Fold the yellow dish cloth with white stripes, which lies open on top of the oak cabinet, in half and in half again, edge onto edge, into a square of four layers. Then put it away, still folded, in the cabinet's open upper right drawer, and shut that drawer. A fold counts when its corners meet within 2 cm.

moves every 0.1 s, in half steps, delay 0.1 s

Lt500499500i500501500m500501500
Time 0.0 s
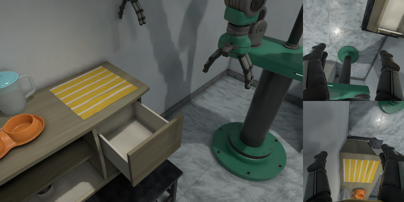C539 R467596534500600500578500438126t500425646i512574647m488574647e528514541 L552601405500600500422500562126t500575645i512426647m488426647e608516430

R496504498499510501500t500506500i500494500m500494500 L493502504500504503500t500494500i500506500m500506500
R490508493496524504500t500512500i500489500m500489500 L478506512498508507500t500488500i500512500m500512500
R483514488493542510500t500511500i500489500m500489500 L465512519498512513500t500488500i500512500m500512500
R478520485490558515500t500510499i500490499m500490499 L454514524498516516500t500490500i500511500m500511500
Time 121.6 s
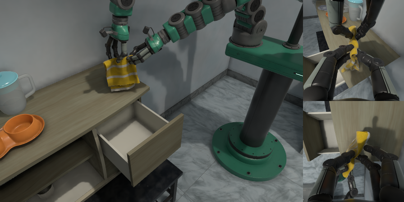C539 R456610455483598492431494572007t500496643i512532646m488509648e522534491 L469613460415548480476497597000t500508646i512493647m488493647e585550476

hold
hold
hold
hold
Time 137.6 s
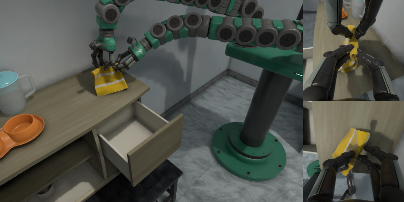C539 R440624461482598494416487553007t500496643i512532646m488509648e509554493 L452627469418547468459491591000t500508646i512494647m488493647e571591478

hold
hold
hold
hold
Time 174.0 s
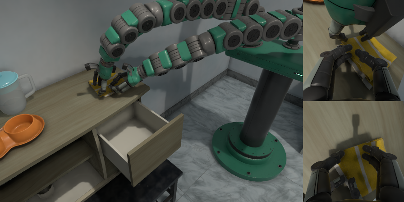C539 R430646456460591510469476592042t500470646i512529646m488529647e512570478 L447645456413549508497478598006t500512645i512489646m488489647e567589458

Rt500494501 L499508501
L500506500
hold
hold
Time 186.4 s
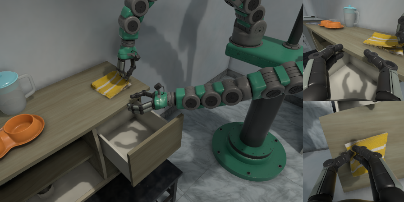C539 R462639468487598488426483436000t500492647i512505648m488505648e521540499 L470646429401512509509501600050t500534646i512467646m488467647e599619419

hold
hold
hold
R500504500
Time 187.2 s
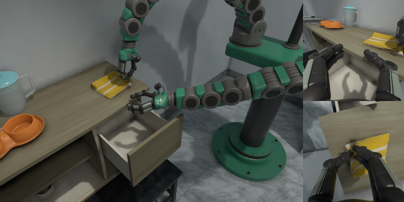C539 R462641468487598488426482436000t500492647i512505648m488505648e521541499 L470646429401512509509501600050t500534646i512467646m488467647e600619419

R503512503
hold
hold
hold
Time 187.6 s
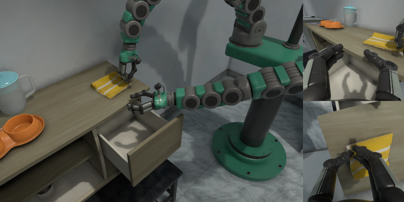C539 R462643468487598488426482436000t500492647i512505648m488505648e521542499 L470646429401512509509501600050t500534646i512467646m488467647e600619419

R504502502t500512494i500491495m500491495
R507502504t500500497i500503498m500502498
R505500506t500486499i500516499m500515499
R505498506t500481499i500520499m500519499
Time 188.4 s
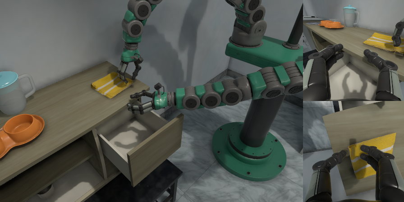C539 R464644470487598488426482436034t500474645i512525646m488524646e522541500 L470646429401512509509501600050t500534646i512467646m488467647e599619419

R506500503
R504500504
hold
R501500501
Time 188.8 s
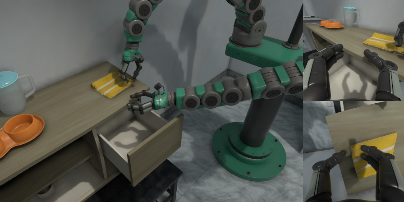C539 R465643471487598488426482436035t500473645i512525646m488525646e523540501 L470646429401512509509501600050t500534646i512467646m488467647e599619419

hold
hold
R500482500 L514492489499502496500
R500466500 L529484478499502493500
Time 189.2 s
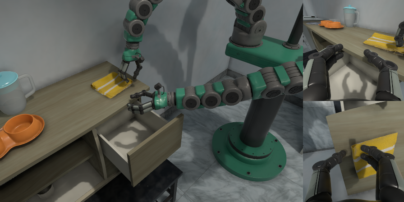C539 R466643471487598488426483436035t500473645i512525646m488525646e523540501 L470646429401513509509501600050t500534646i512467646m488467647e600619419

R496470498503494500500 L530484474499500490500e515428486
R493484498506488500500 L526492481499502490500e504424496
R493492498506484500500 L523490481500502492500e498424504
R493494498504484499500 L523488481500502492500e500430508
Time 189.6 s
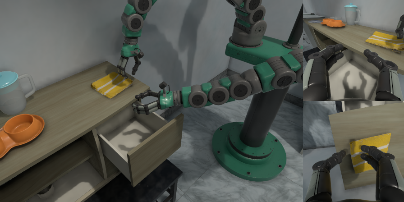C539 R464638471487599490430484431035t500473645i512525646m488525646e524537501 L477643424402518510510501599050t500534646i512467646m488467647e603607416

R493494498504486499500 L520486484499502493500e501438510
R492492500506486500500 L522488485499502493500e502444511
R489492497507478502500 L529488478499502490500
R485496495510468502500 L536486469499502487500
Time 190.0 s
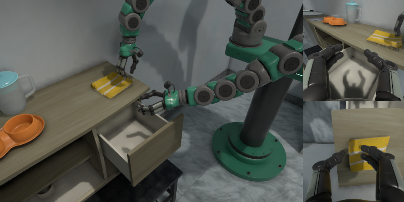C539 R463636471489599492438487422035t500473645i512525646m488525646e522538500 L482640420403523511511501599050t500534646i512467646m488467647e603594418

R482500495511462500500 L541488462498502486500
R480502497513460499500e482530492 L544486462499502487500
R478502494516452499500e480538491 L554492449499502490500
R473504492517444500500e479544489 L560496438499504493500e503446489
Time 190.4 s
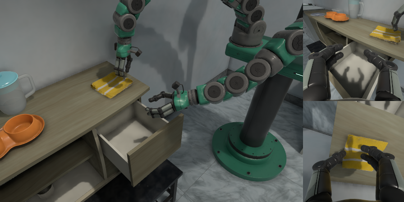C539 R459636470491600499463495407035t500473645i512525646m488525646e519542498 L491638412406531512513501599050t500534646i512467646m488467647e605580420

R472502491518438502500 L564508434500504494500e504458472
R470506495520436501500 L566514435500504494500
R469504491520436501500 L567518431500504494500
R468506492520436501500 L566516433500504497500
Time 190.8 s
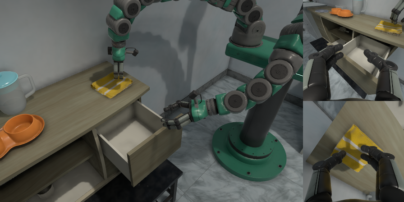C539 R453636468489599508509509401035t500473645i512525646m488525647e514552495 L505639397407534514515501599050t500534646i512467646m488467647e607572415

R469504493520436501500 L567520428499504496500
R471506492520436501500e494536473 L569520427499506496500
R471506492520434501500e501522472 L570518428500506497500
R475512494518438502500e502526479 L569518430500504497500
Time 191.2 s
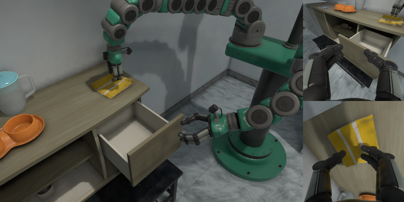C539 R446637467483597516554523419035t500473645i512525646m488525647e510564491 L520642382408537516518502598050t500534646i512467646m488467647e616571401

R480526497513458502500 L564516431500504497500
R489536497507480502500 L557514438500504497500
R494534500 L542510455500504497500
R499528499 L526504472
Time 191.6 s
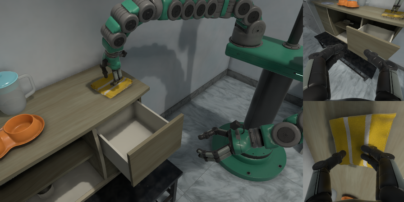C539 R442643466478596519573529438035t500473645i512525646m488525647e510570488 L533646368410539518520501598050t500534646i512467646m488467647e626572387

R499520501500500500500 L513502488
R499514501
R500508500
hold
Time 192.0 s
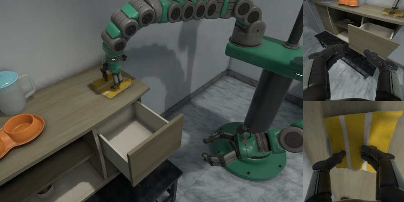C539 R442646466478596519573529438034t500473645i512525646m488525646e509573488 L535646366410539519521501598050t500534646i512467646m488467647e629573383

hold
R501502499
R504504496m500502501
R512504492
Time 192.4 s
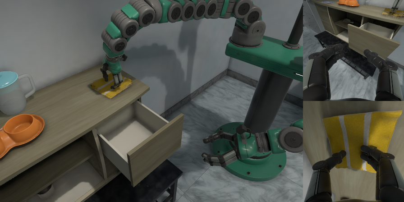C539 R442646466478596519573529438034t500473645i512524646m488524646e509572488 L535646366410539519521501598050t500534646i512467646m488467647e629573383

R516502488i500502501
R517502484i500503501m500504501
R517502484i500504501
R516502485m500505501
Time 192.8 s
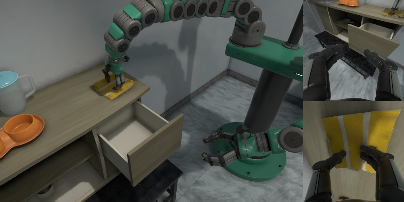C539 R445647463478596519573529438033t500473645i512523646m488523646e511571486 L535646366410539519521501598050t500534646i512467646m488467647e629573383

R512502489
Ri500505501m500505501
R503502497m500505501
Rm500505501
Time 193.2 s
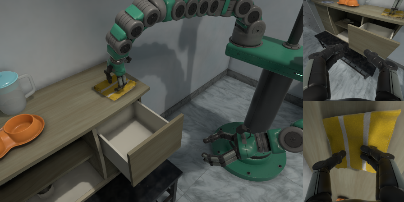C539 R447646462478596519573529438034t500473645i512525646m488524646e513569485 L535646366410539519521501598050t500534646i512467646m488467647e629573383

Ri500504501m500505501
R501504499i500504501
R510504493i500504502
R519504485m500505502
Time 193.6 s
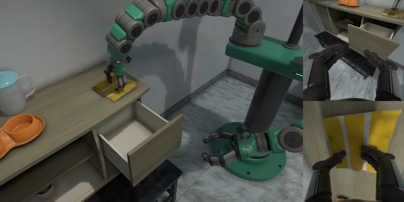C539 R447646462478596519573529438034t500473645i512525646m488525646e513569485 L535646366410539519521501598050t500534646i512467646m488467647e629573383

R528504477
R536504471
R541506467
R542504466i500505501
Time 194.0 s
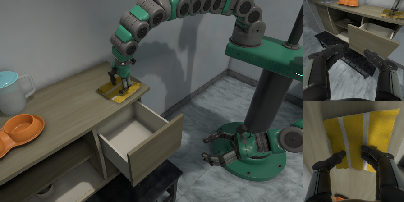C539 R453646457478596519573529438034t500473645i512525647m488525647e516566482 L535646366410539519521501598050t500534646i512467646m488467647e629573383

R541504464
R536504469m500506501
R528504477
R519506485
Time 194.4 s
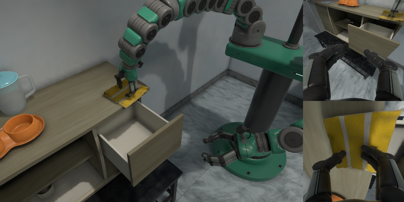C539 R461646450478596519573529438035t500473645i512526647m488526647e522563478 L535646366410539519521501598050t500534646i512467646m488467647e629573383

Re504508499
R504506496i500504500
Rm500504500
hold
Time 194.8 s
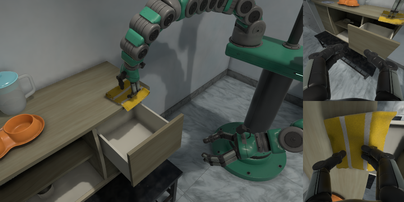C539 R463646449478596519573529438036t500473645i512526647m488526647e523564477 L535646366410539519521501598050t500534646i512467646m488467647e629573383

hold
Ri500503501m500503501
hold
hold
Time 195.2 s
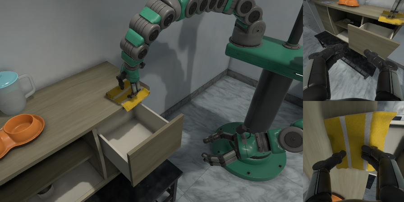C539 R462646449478596519573529438036t500473645i512526646m488526646e523564477 L535646366410539519521501598050t500534646i512467646m488467647e629573383

R503488497503500503500t500496500i500507501m500507501
R506472495507500507500t500491500i500513500m500513500
R517468486511498514500t500487500i500515499m500515499
R529472478516500520500i500508499m500508499
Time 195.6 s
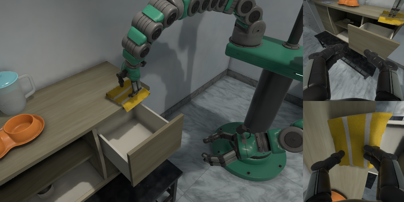C539 R463642448474594522572534439049t500468645i512534647m488535647e525562475 L535646366410539519521501598050t500534646i512467646m488467647e629573383

R536482469521500525500i500502500m500502500
R539490463523500528500
R541496464525500526500
R541498464523500525500
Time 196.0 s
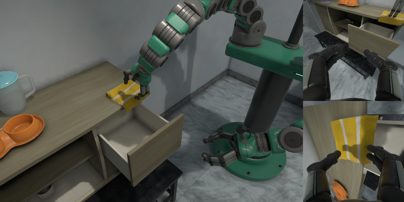C539 R471639442458584535564555446062t500460645i512539647m488539647e538561464 L535646366410539519521501598050t500534646i512467646m488467647e629573383

R536506471522502526500
R533518471522500526500
R528534477522500526500
R522546482522500526500
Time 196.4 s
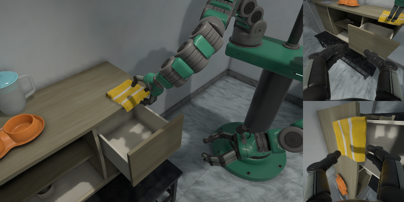C539 R478641436444568548552574456062t500460645i512539647m488539647e550571452 L535646366410539519521501598050t500534646i512467646m488467647e629573383

R517552484522500526500e537582446
R515556486521500525500e533582450
R512542492515500519500
R507530496511500512500 L500500500
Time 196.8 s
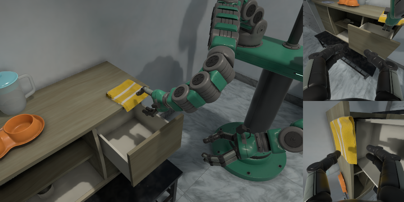C539 R481652433433548557537588469062t500460645i512539647m488539647e557588442 L535646366410539519521501598050t500534646i512467646m488467647e629573383

R503512500
hold
hold
R500500500
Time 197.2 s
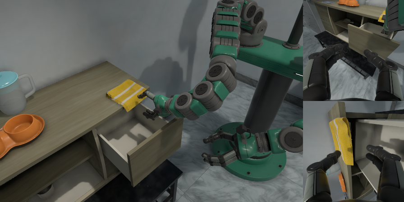C539 R482654432432544558534590472062t500460645i512539647m488539647e559594439 L535646366410539519521501598050t500534646i512467646m488467647e629573383

hold
R491500505
R483500514e493486498
R474500522e489476497
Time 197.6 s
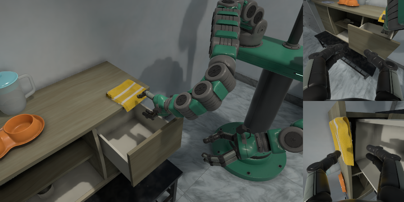C539 R480654433432544558534590472062t500460645i512539647m488539647e558594440 L535646366410539519521501598050t500534646i512467646m488467647e629573383

R470498526
R465498527
R464498529
R474490522
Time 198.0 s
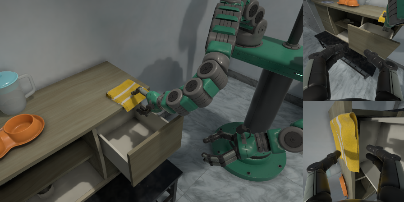C539 R474654439432544558533590472062t500460645i512539647m488539647e555590441 L535646366410539519521501598050t500534646i512467646m488467647e629573383

R484480512
R494472505
R499470501
R500470497
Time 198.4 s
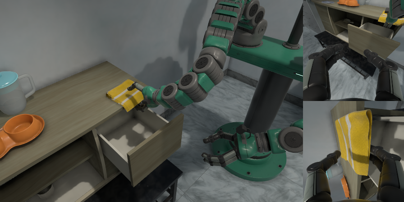C539 R471649442432544558534590472062t500460645i512539647m488539647e552586443 L535646366410539519521501598050t500534646i512467646m488467647e629573383

R499472499
R500478500
R500488500
R500496500
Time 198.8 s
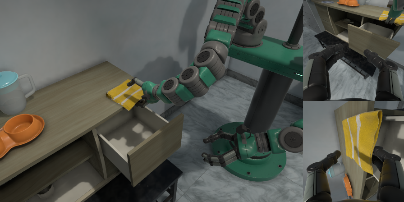C539 R471644441432544558534590472062t500460645i512539647m488539647e553582443 L535646366410539519521501598050t500534646i512467646m488467647e629573383

hold
R500500500
hold
Rt500503500i500497500m500497500
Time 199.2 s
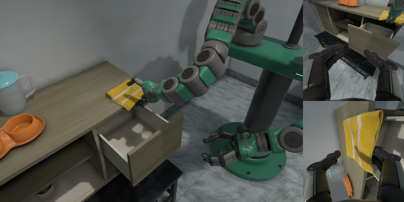C539 R471644441432544558534590472062t500460645i512539647m488539647e553581443 L535646366410539519521501598050t500534646i512467646m488467647e629573383

R500502500t500505500i500495500m500495500
R501504499t500505500m500495500
R503504497t500505500i500495500m500495500
R503504497t500505500i500495500m500495500
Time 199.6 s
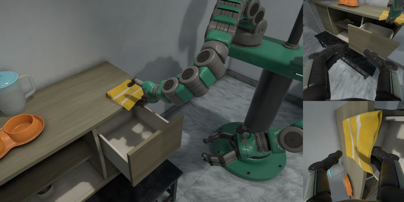C539 R471644441432544558534590472053t500464645i512535647m488535647e553582443 L535646366410539519521501598050t500534646i512467646m488467647e629573383

R501504499t500505500i500495500m500495500
R501504499t500505500i500495500m500495500
R501504499t500505500i500494500m500494500
R503504497t500505500i500494500m500494500
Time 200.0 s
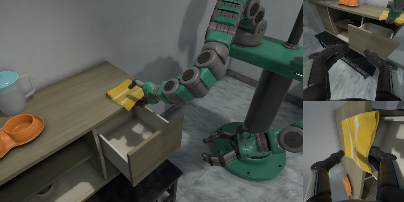C539 R471645441432544558534590472042t500470645i512529647m488529647e554582442 L535646366410539519521501598050t500534646i512467646m488467647e629573383

R503504497t500505500i500494500m500494500
R501506499t500505500i500494500m500494500
R501506499t500505500i500494500m500494500
R503506497t500505500i500494500m500494500
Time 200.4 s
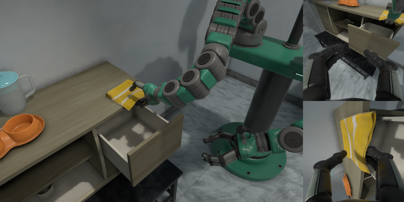C539 R472646441432544558534590472029t500476645i512523647m488523647e554583442 L535646366410539519521501598050t500534646i512467646m488467647e629573383

R503506497t500505500i500494500m500494500
R501506499t500505500i500494500m500494500
R501504499t500505500i500494500m500494500
R501504499t500505500i500494500m500494500
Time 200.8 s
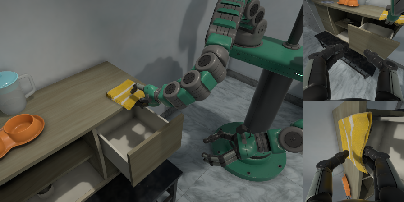C539 R472647440432544558534590472017t500482645i512516647m488516647e554585442 L535646366410539519521501598050t500534646i512467646m488467647e629573383

R503506497t500505500i500494499m500494499
R503506497t500505500i500494499m500494499
R501504499t500505500i500494500m500494500
R501504499t500505500i500495500
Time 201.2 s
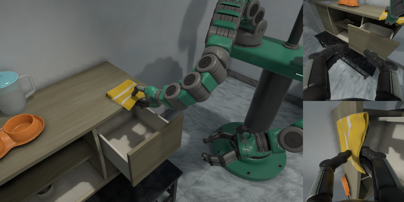C539 R473649440432544558534590472004t500488645i512509646m488509646e554586441 L535646366410539519521501598050t500534646i512467646m488467647e629573383

R501506499t500505500i500495500m500495500
R503506497t500505500i500494500m500494500
Rt500506500i500494500m500494500
Rt500504498i500497498m500497498
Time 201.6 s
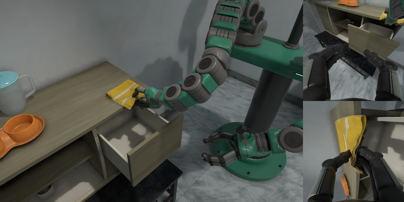C539 R473650439432544558534590472000t500490647i512506648m488506648e554587441 L535646366410539519521501598050t500534646i512467646m488467647e629573383

Rt500511495i500492496m500492496
Rt500516492i500488494m500488494
Rt500517493i500487495m500487495
hold
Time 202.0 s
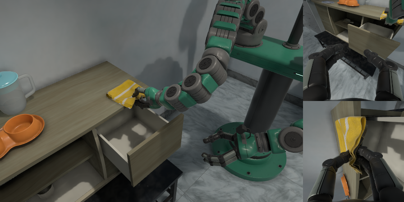C539 R473650439432544558534590472000t500491646i512505647m488505647e554587441 L535646366410539519521501598050t500534646i512467646m488467647e629573383

hold
R500500500i500487494m500487494
hold
R501496499499500499500t500516492
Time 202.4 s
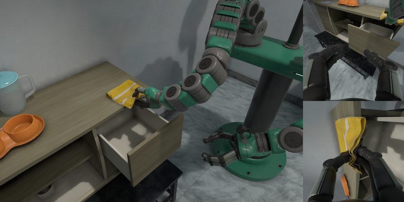C539 R473650439432544558534590472000t500491647i512505648m488505648e554587441 L535646366410539519521501598050t500534646i512467646m488467647e629573383

R503488494497500497500
R506476492495498494500
R509466486493498493500
R512454481492498488500
